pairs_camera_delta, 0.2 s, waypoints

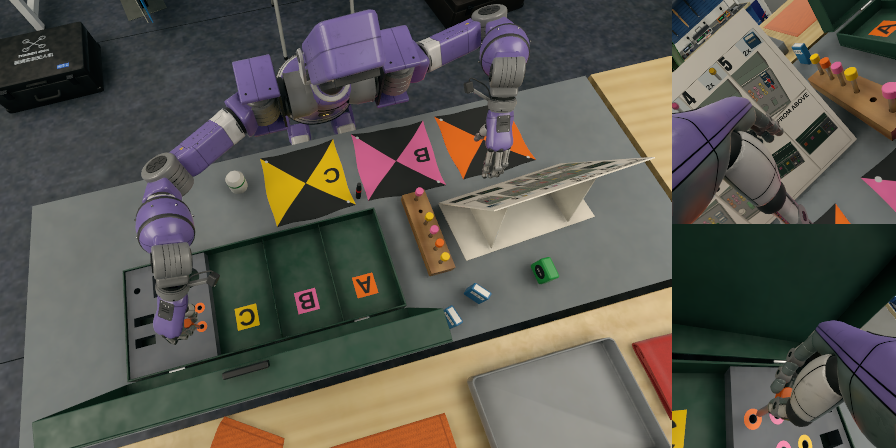R -347 240 872, 0 37 93, -33 88 -34, 8, tips 16 33 124, 23 52 123, 6 61 125, -10 43 56. L 402 -187 1007, 2 38 93, -9 -92 38, 96, tips 15 12 123, 21 -106 124, 4 -106 125, -13 -107 122. Base. Camera 1022, -2 -38 -93

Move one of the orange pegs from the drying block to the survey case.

R: position x=+1 y=+1 z=+10 rotation rx=+0.8 ry=-0.7 rz=+0.3 grip=-8 thumb thumb_x=-1 thumb_y=+15 thumb_z=-5 index index_x=-1 index_y=-3 index_z=-1 middle middle_x=-1 middle_y=-14 middle_z=-7 ring ring_x=+0 ring_y=+0 ring_z=+0 | base forward=+0 left=+0 turn_left=+0.0
